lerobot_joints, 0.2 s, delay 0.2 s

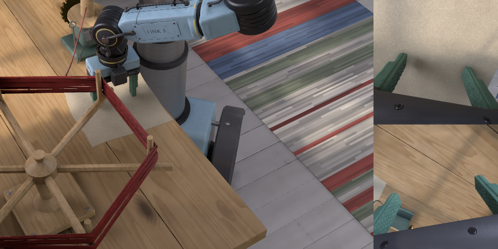R joints 97 70 -86 111 96 -99 41, 397 -361 230, 0 0 -100, 0 -100 0, 110. L joints 82 9 -106 96 80 -73 -52, 371 -22 20, -1 -1 -100, -63 78 -1, 82. Torso joints 235. Camera 1360 322 1067, -66 -11 -74, -21 98 4
{"right_j1.pos": 96.7, "right_j2.pos": 70.1, "right_j3.pos": -86.3, "right_j4.pos": 110.6, "right_j5.pos": 95.7, "right_j6.pos": -98.5, "right_j7.pos": 41.0, "right_grip.pos": 100, "left_j1.pos": 81.7, "left_j2.pos": 9.4, "left_j3.pos": -106.4, "left_j4.pos": 95.7, "left_j5.pos": 80.1, "left_j6.pos": -72.7, "left_j7.pos": -52.1, "left_grip.pos": 75, "t1.pos": 234.6}

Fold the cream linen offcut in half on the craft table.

{"right_j1.pos": 96.7, "right_j2.pos": 70.1, "right_j3.pos": -86.3, "right_j4.pos": 110.6, "right_j5.pos": 95.7, "right_j6.pos": -98.5, "right_j7.pos": 41.0, "right_grip.pos": 100, "left_j1.pos": 81.2, "left_j2.pos": 9.3, "left_j3.pos": -106.7, "left_j4.pos": 95.5, "left_j5.pos": 79.4, "left_j6.pos": -72.3, "left_j7.pos": -52.1, "left_grip.pos": 75, "t1.pos": 234.6}
